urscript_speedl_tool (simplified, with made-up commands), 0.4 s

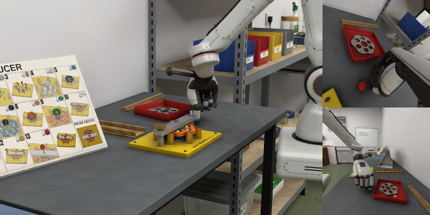R 121 504 1837, 0 100 0, 3 0 100, 11, tips 25 43 154, 25 88 156, 9 62 95, -14 58 85, -30 58 77. Base. Camera 501, 0 24 97, 100 0 0

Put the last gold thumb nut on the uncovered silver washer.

speedl(in_tool([0.001, -0.009, -0.053, 0.00, 0.00, -0.01]), a=5)
rq_move(255)
set_thumb([0.000, 0.000, 0.000])
set_index([0.000, 0.000, 0.000])
set_middle([0.000, 0.000, -0.008])
set_ring([-0.002, 0.002, -0.008])
set_little([-0.001, 0.002, -0.006])
set_base([0.000, 0.000, 0.000])
